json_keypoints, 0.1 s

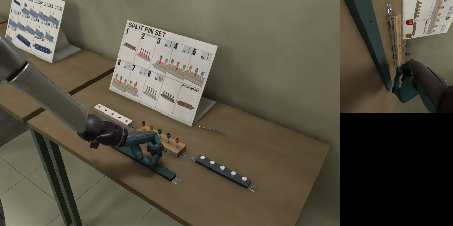R 563 85 33, 20 -74 -64, 97 26 0, 0, tips 17 39 106, 20 51 108, 6 43 68, -10 40 61, -21 40 55. Base. Camera 181 -442 725, 50 62 -61, 78 -63 0
{"arm": {"points": [539.0, 174.1, 109.5, 553.5, 82.6, 32.5, 572.9, 87.9, 32.6], "thumb": [17.4, 39.3, 106.1], "index": [19.7, 50.9, 107.9], "middle": [6.3, 43.4, 68.4], "ring": [-9.7, 40.0, 60.5], "little": [-20.9, 39.6, 54.8]}, "base": [0.0, 0.0, 0.000]}

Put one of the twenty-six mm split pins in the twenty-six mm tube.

{"arm": {"points": [539.3, 174.3, 118.7, 553.8, 82.9, 41.7, 573.3, 88.1, 41.8], "thumb": [17.6, 42.3, 104.5], "index": [20.0, 47.9, 106.2], "middle": [6.3, 43.4, 65.4], "ring": [-9.8, 41.2, 59.2], "little": [-20.8, 40.7, 53.2]}, "base": [-0.2, 0.0, 0.000]}
